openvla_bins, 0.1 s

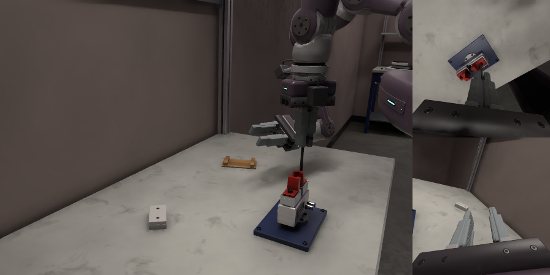R 137 -6 854, -89 9 -45, -37 -72 59, 32. L 201 5 670, 0 96 28, 98 -7 21, 4. Base. Camera 378, 0 -96 -29

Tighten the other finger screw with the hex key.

128 128 128 128 128 128 86 128 128 128 128 170 141 0 128 128 128
